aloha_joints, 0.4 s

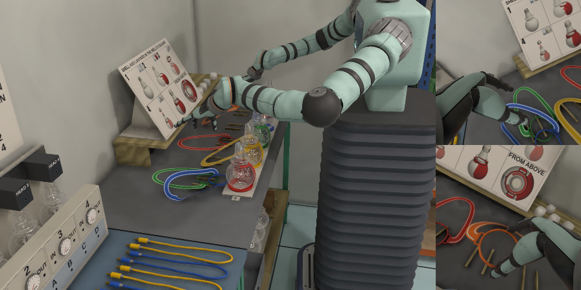R joints 26 55 -40 100 50 -57 82, 500 -260 914, 6 33 -94, 98 -21 -1, 81, tips 8 4 106, 22 82 106, 4 132 82. L joints 45 63 -49 100 72 -53 70, 539 231 1019, 2 -38 -92, -100 -2 -1, 79, tips 17 -10 107, 22 -74 108, 4 -129 85. Torso joints 361. Base. Camera 261 1410 1596, 18 -87 -47, -98 -18 -5
[0.784, 1.103, -0.858, 1.739, 1.260, -0.925, 1.230, 0.98, 0.017, -0.010, 0.107, 0.022, -0.074, 0.108, 0.004, -0.129, 0.085, 0.456, 0.953, -0.705, 1.744, 0.875, -0.996, 1.423, 1.00, 0.008, 0.004, 0.106, 0.022, 0.082, 0.106, 0.004, 0.132, 0.082, 0.361, 0.000, 0.000, 0.000]

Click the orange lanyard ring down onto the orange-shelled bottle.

[0.784, 1.103, -0.858, 1.739, 1.260, -0.925, 1.230, 0.98, 0.017, -0.010, 0.107, 0.022, -0.074, 0.108, 0.004, -0.129, 0.086, 0.467, 1.029, -0.672, 1.837, 0.958, -1.064, 1.458, 0.94, 0.010, 0.011, 0.107, 0.021, 0.076, 0.108, 0.003, 0.132, 0.082, 0.361, 0.000, 0.000, 0.000]
